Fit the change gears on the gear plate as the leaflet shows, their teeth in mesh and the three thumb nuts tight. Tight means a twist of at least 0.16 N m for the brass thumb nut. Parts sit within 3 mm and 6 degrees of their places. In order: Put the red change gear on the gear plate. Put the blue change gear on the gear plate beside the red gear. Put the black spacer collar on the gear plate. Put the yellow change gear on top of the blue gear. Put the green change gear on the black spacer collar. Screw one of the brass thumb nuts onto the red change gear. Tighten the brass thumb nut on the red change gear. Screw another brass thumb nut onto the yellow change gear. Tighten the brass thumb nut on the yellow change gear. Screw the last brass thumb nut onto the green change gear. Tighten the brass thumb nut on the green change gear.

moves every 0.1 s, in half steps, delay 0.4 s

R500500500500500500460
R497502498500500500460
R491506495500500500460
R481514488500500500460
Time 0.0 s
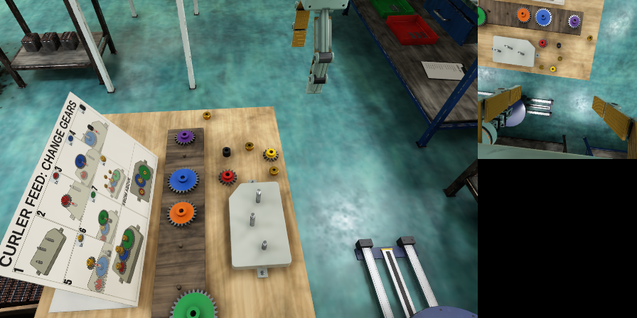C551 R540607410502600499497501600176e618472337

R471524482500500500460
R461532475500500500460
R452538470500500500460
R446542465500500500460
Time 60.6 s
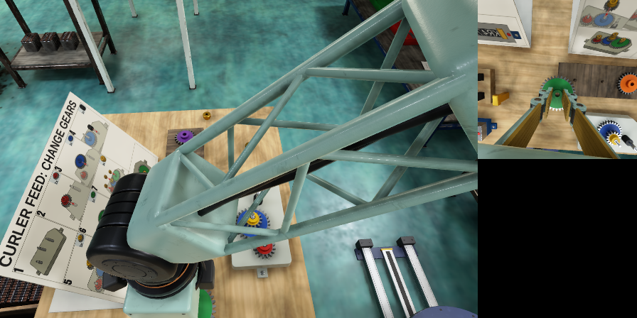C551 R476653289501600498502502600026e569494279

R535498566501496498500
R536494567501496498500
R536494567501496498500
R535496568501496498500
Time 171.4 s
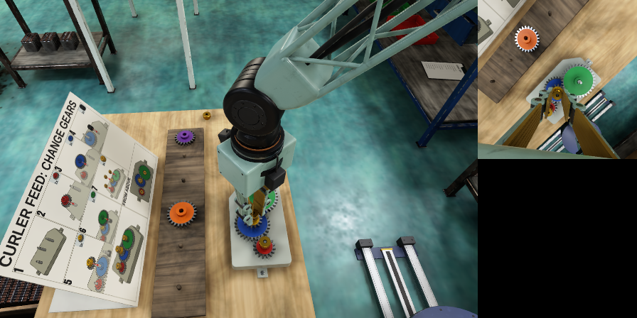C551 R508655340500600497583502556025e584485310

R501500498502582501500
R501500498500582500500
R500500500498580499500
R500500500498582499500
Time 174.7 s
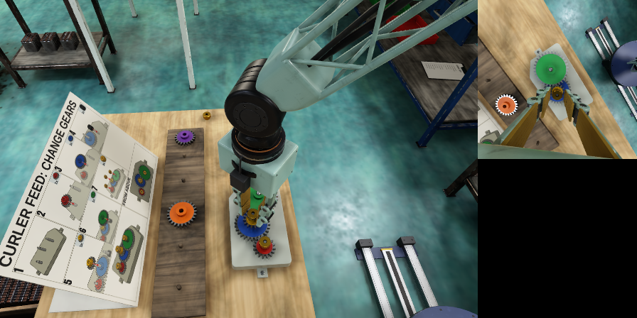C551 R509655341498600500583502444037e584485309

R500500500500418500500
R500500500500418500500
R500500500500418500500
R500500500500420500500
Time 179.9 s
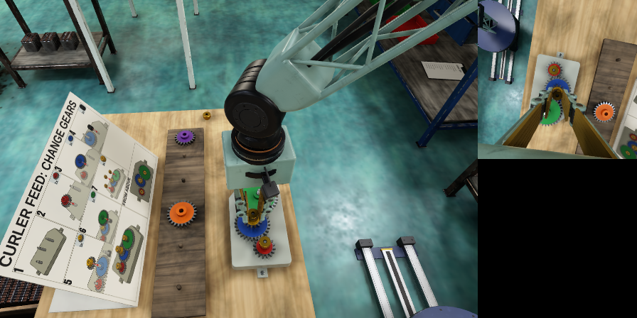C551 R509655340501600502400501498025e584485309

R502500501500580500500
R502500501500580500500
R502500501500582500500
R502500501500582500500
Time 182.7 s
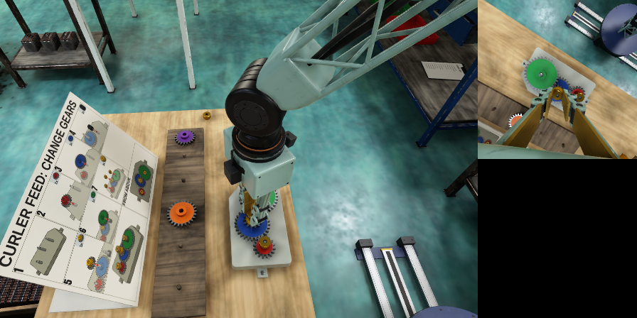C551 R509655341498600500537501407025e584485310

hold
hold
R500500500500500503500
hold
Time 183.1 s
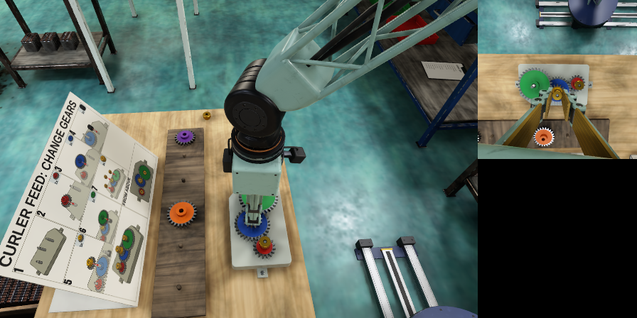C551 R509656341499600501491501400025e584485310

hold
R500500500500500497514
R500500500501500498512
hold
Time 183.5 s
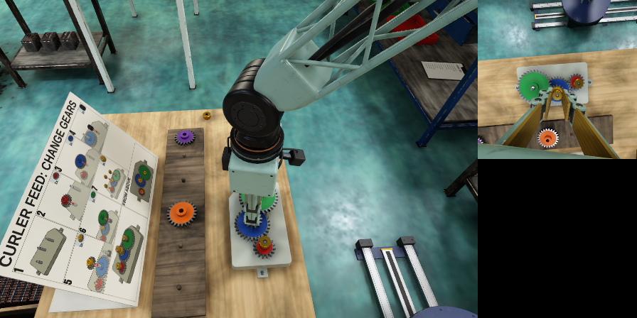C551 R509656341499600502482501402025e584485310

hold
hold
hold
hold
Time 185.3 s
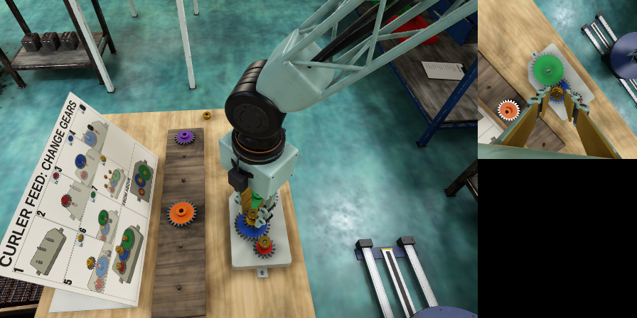C551 R509656341498600500571502430037e584485309

R499500502500420500500
R500500500500420500500
R500500500500420500500
R500500500500420500500
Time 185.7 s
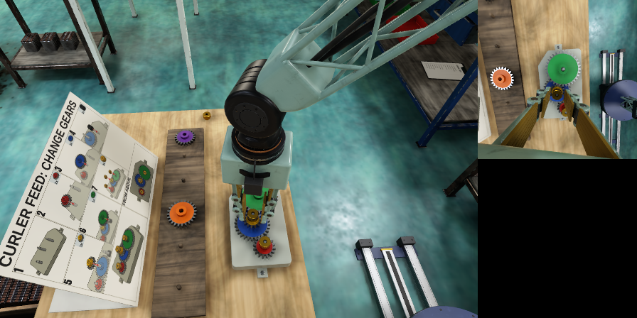C551 R508655341498600499600501491037e584485310

R500500500500422500500
R500500500500422500500
R500500500500420500500
R500498500500420500500
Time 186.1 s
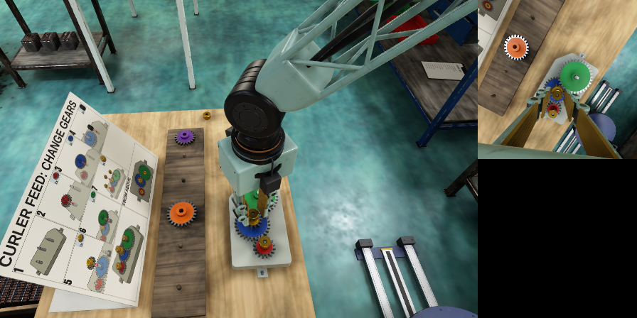C551 R508656341499600498590501543037e584485310

R500500500500432500500
R500500500500446500500
R500500500500468500500
R500500500500488500500
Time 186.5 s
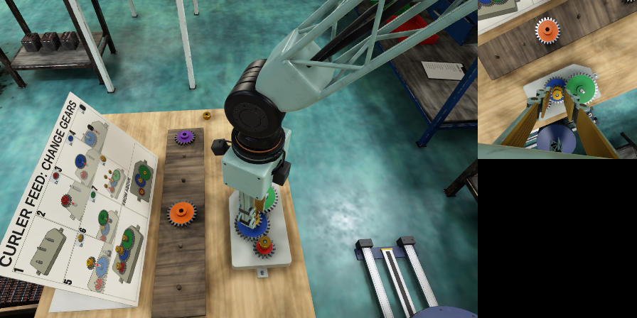C551 R508656340501600498543501590037e584485310

hold
hold
R500500500500502500479
hold
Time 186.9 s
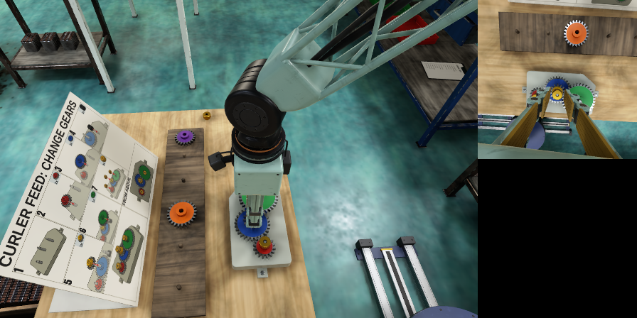C551 R508655340501600499503501600037e584485310

R500500500500500500500
hold
hold
hold
hold
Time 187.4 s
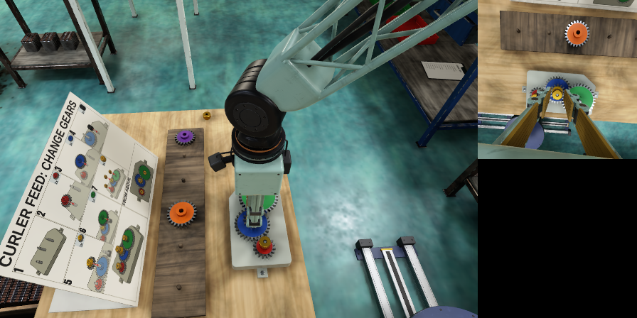C551 R508655340501600499502501600031e584485310

hold
R500500500500516500500
R500500500500532500500
R500500500500550500500
R500500500500564500500
R500500500500572500500
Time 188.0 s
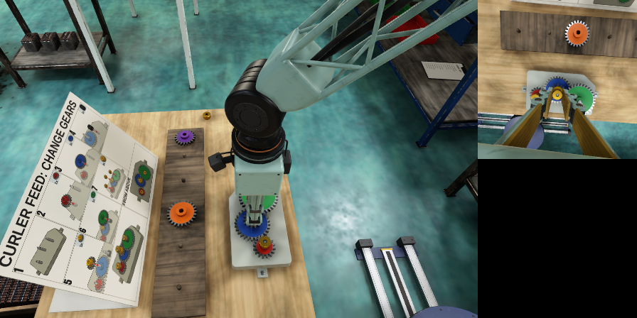C551 R508655340501600499502501600025e584485310

R500500500500572500500
R502500501500572500500
R502500501500572500500
R502500501500572500500
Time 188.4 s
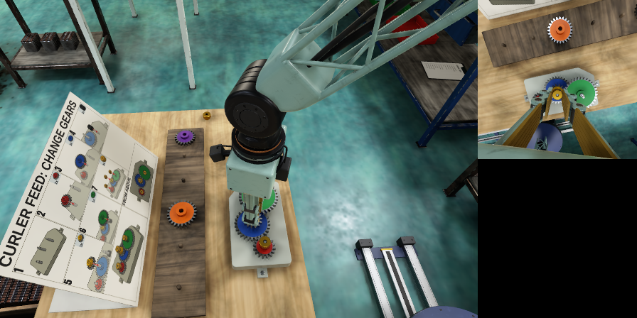C551 R508656340501600498538501593025e584485310

R502500501500572500500
R502500501500572500500
R502500501500572500500
R502500501500572500500
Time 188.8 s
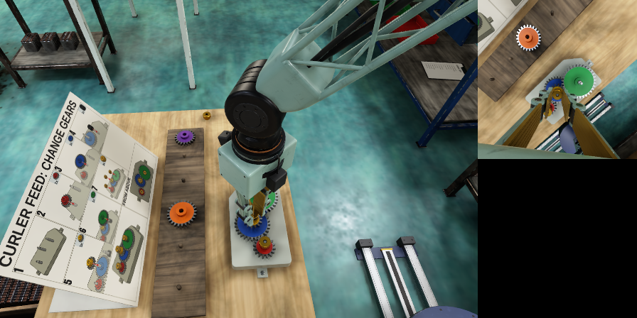C551 R508656340500600498580502559025e584485310

R502500501500572500500
R502500501500572500500
R502500501500574500500
R501500498500574500500
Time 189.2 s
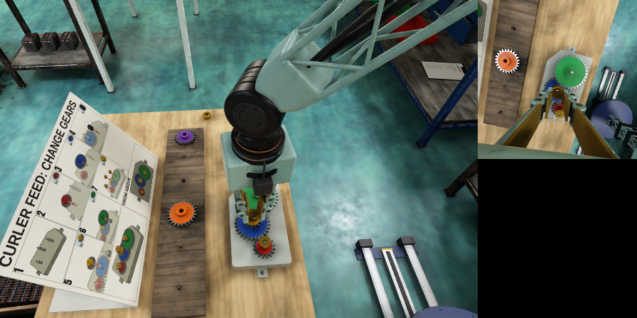C551 R508656341499600498599501515025e584485310

R501500498500574500500
R500500500500574500500
R500500500498570499500
R500500500498558499500
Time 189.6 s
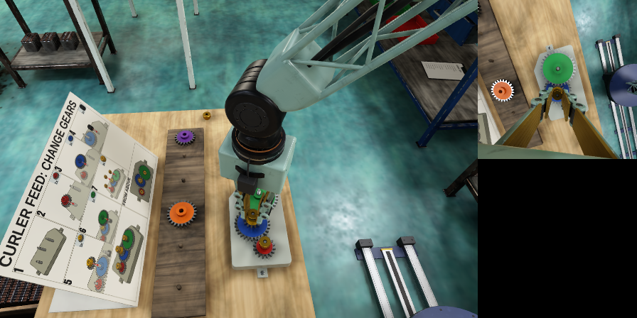C551 R508656341498600499590502456025e584485310

R500500500500544500500
R500500500502524501500
hold
hold
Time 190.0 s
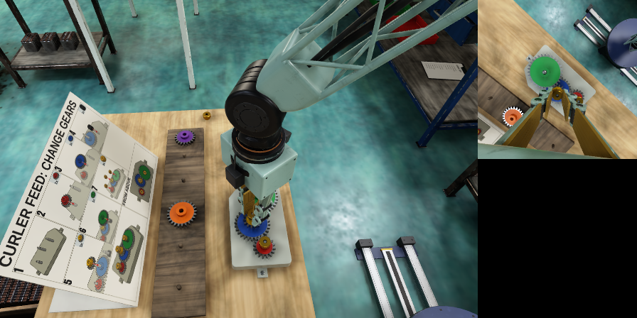C551 R509656341498600500559502419025e584486310

hold
hold
hold
hold
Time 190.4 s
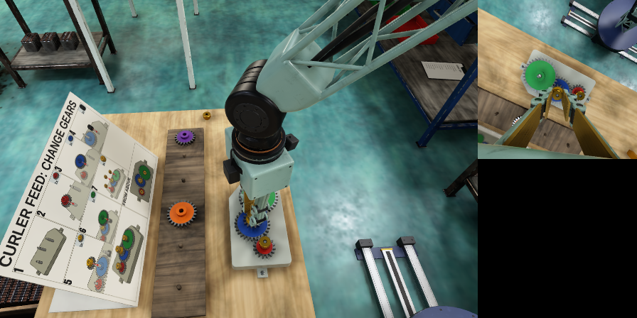C551 R509656341498600501536502407025e584485310

hold
R500498500500506500500
R500498500500512500500
R500500500500520500500
R500500500500526500500
R500500500500528500500
R500500500500526500500
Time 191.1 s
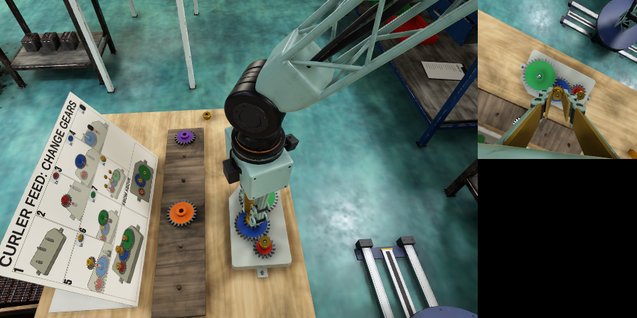C551 R509656341498600501534502406025e584485310

R500500500500526500500
R500498500500528500500
R500498500500530500500
R500498500500528500500
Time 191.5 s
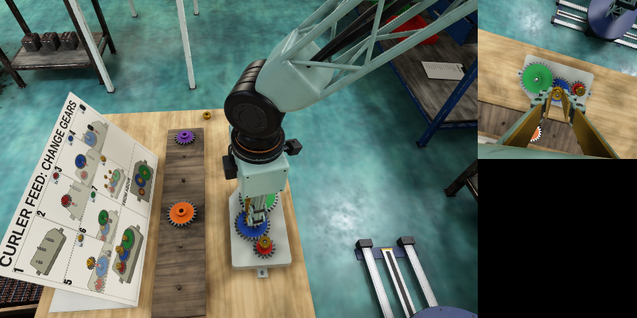C551 R509656341498600501519502402025e584486310

R500500500500522500500
R500500500500516500500
R500500500500510500500
hold
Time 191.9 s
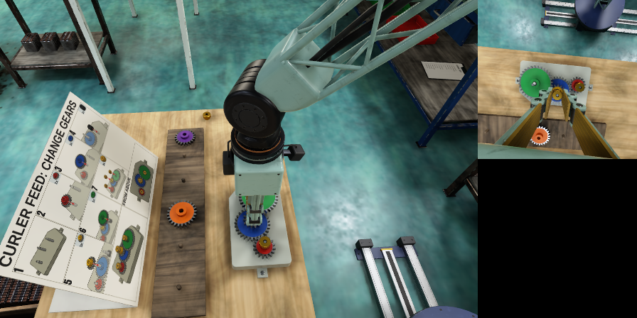C551 R509656341499600502497502400025e584486310

hold
hold
hold
hold
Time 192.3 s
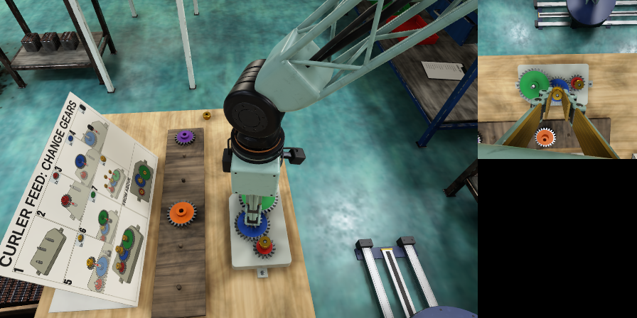C551 R509656341499600502488502401025e584486310

hold
hold
R500500500500502500517
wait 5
R500496500
R500492500500498500500
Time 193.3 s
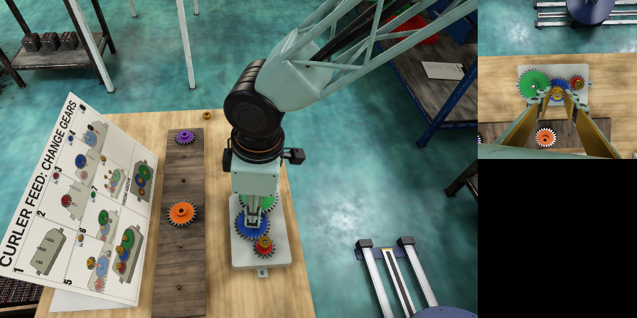C551 R509656341499600502487502401042e584486310

R500486500500492500500
R500482500500484500500
R500474500500474500500
R499468502500466500500
R497466508500464500500
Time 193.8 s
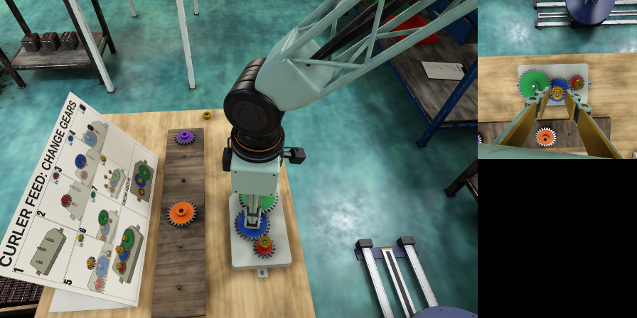C551 R509655341499600502488502401042e585485310

R492466519500464500500
R488476534498464499500
R484486546498464499500
R481498554500462500500
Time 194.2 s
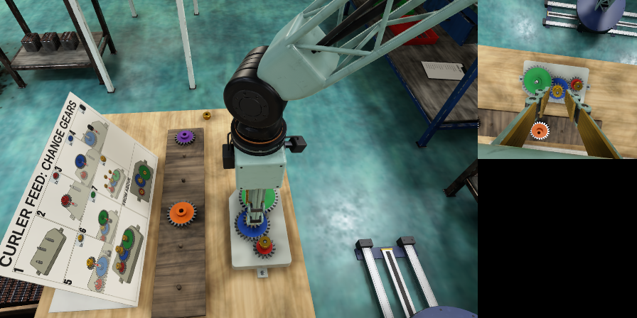C551 R509649341498600502506502400042e587482308

R479500559500462500500
R478502564500464500500
R475504567502464501500
R476502565502464501500
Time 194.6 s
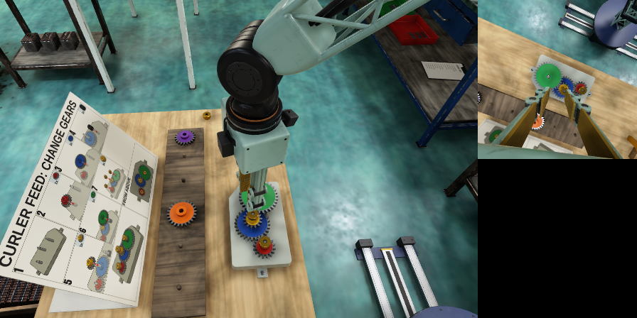C551 R507644346498600501530501405042e588482311

R474502569502464501500
R475500574503464502500
R475500574503464502500
R473500576502464501500
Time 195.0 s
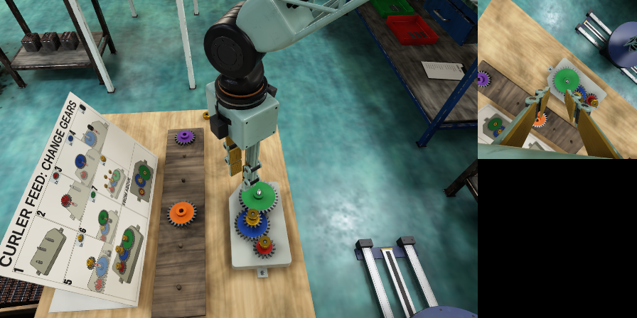C551 R502644361498600499559500419042e586488319

R471502579502464501500
R471502579503464502500
R471502579502464504500
R471504579503464502500
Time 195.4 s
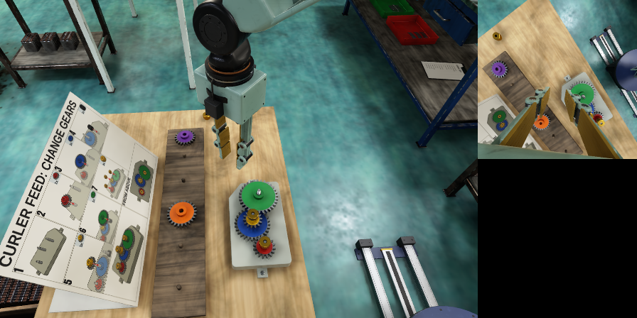C551 R496644377499600499579500438042e583496328

R471504582503464502500
R470502580503464502500
R471502582503464502500
R471504579502464501500
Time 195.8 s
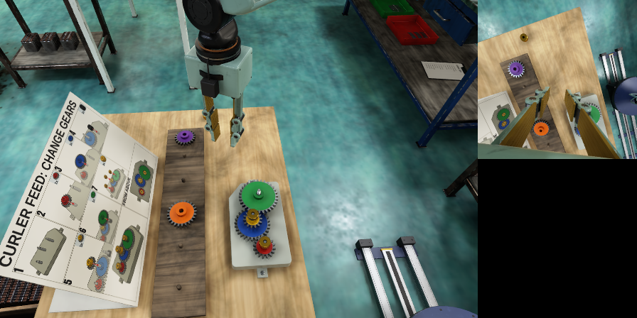C551 R490644393499600498593500463042e580507337

R469504578502464501500
R469506575503464502500
R473504570502466504500
R478502554502474504500
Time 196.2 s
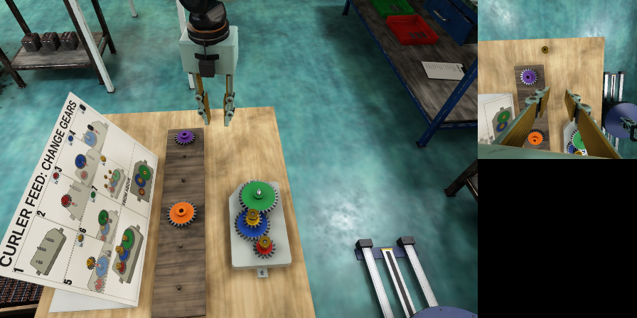C551 R485644409499600498599500486042e576522347

R484504536503484502500
R487500526503488502500
R487500526502488501500
R490504523500490500500
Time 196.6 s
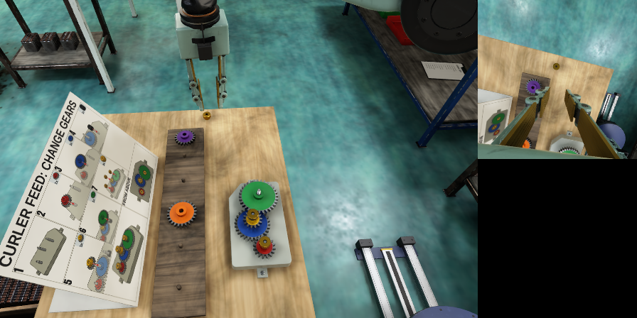C551 R478644427500600497598501517042e572544357

R493506515501492498500e487608513
Re494568508
R500504500e497528500
hold
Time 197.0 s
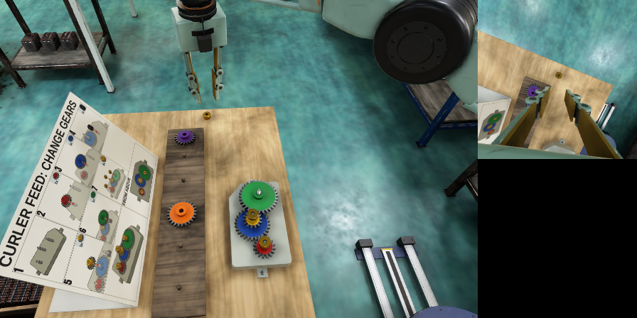C551 R476643434499600498596502529042e570560362

hold
Re499530504
Re499528504
Re499530504
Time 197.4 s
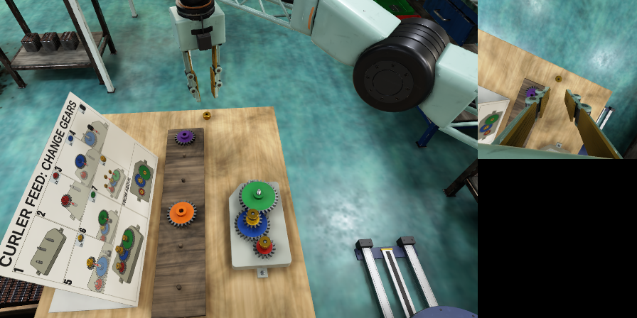C551 R475644436499600498595501532042e568574364

Re499530504
Re499530504
Re499534504
R500500497e497546500 B500499500
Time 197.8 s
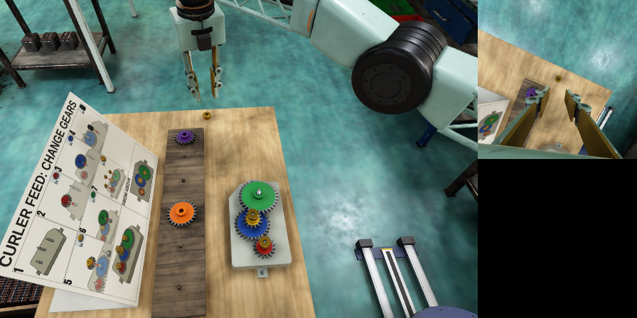C551 R475644436499600498595501532042e568575364

R499500494 B500498500
R499506494 B500497500
hold
B500499500
hold
R501498498
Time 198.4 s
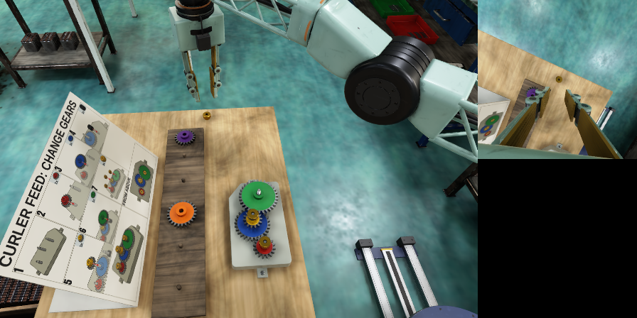C551 R474644436499600499595502532042e567582364

hold
hold
hold
hold
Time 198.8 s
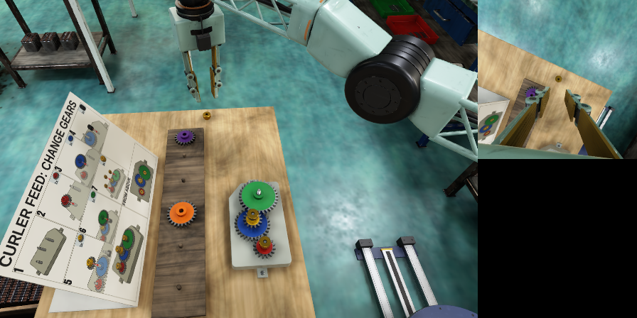C551 R475644436499600498595501532042e567581365

hold
hold
hold
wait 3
R500502500500498500500
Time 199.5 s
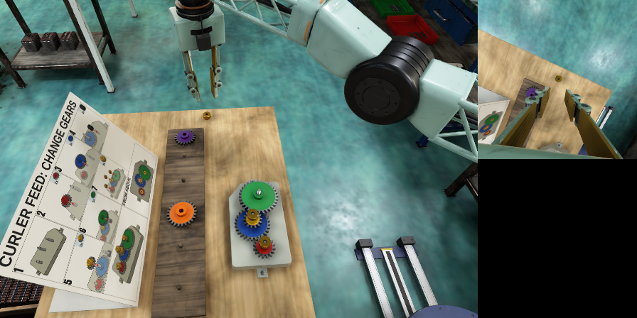C551 R475644436500600498595501532042e567582365

R499508502500494500500
R495516503500488500500
R495520503500484500500e504464498
R495522503502480501500e503468500
R493530505502478501500e504468498
R498530503500476503500
R498522503500478503500
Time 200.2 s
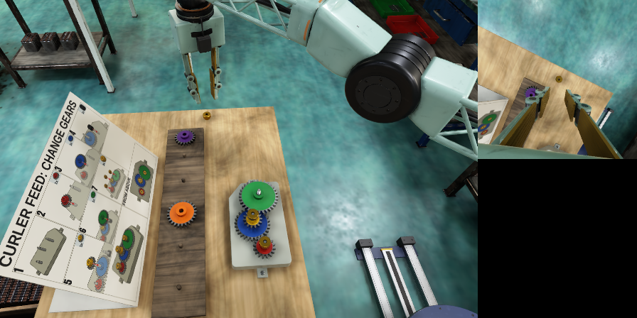C551 R474646436500600498593501537042e567579365

R503522500502482501500
R500524500502486501500
R504506498502490501500
hold
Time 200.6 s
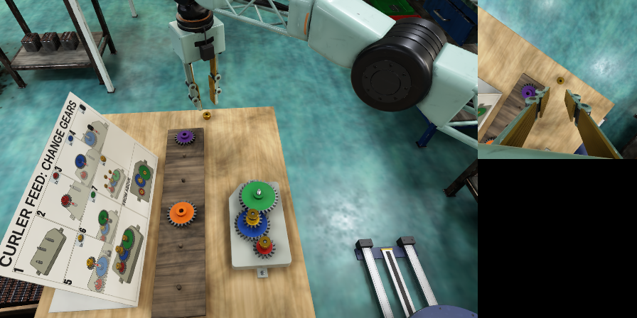C551 R474652436500600498586501551042e568572364

hold
R497498500
hold
hold
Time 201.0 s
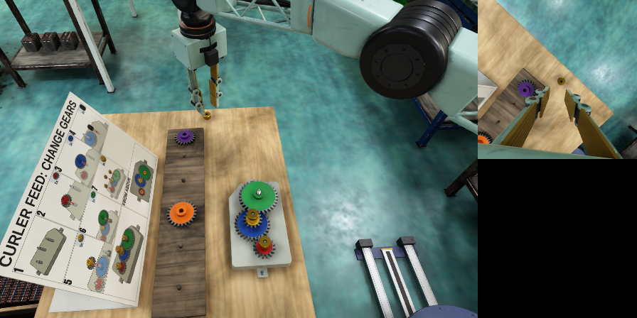C551 R475656436500600498580501560042e568566364

hold
R500500497 B500499500
R502500494 B500497500
R502498491 B500495500
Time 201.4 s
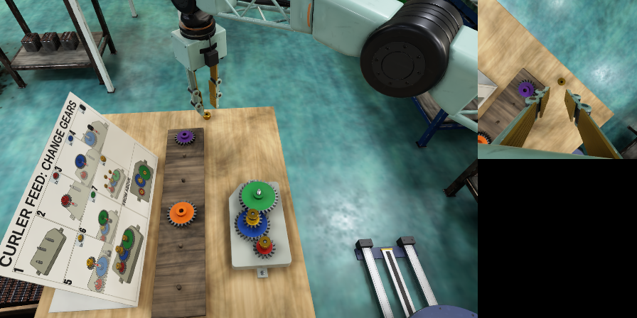C551 R475656436500600498579501561042e568566363

R501498488 B500494500
R501500486 B500493500
R501500483 B500492500
R501498483 B500491500
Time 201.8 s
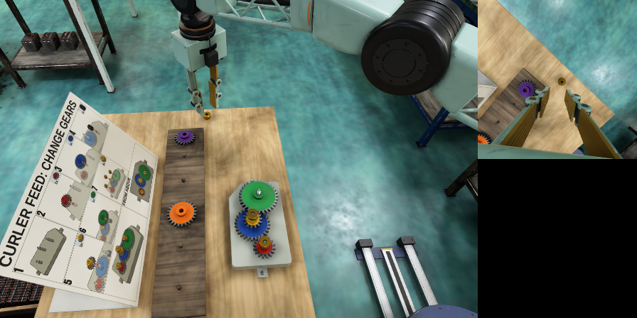C551 R475657436500600498579501561042e569564363

R502500478 B500489500
R501500476 B500488500
R503498474 B500487500
R502500471 B500487500
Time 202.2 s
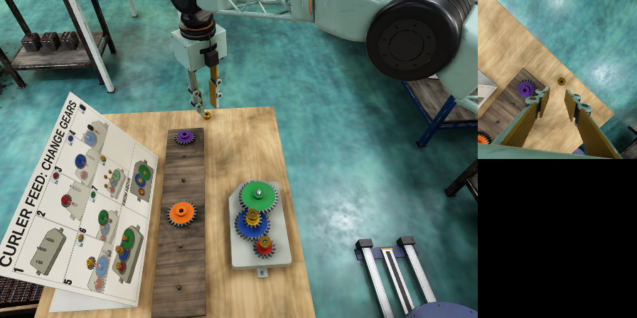C551 R475656436500600498579501561042e569557365

R502498471 B500486500
R502498468 B500485500
R504500470 B500485500
R504498470 B500484500
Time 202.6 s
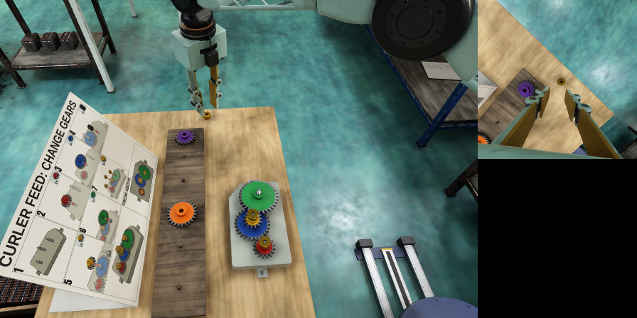C551 R475657436500600498579501561042e569549367

R503498467 B500483500
R502498466 B500483500
R502500466 B500483500
R502500466 B500483500
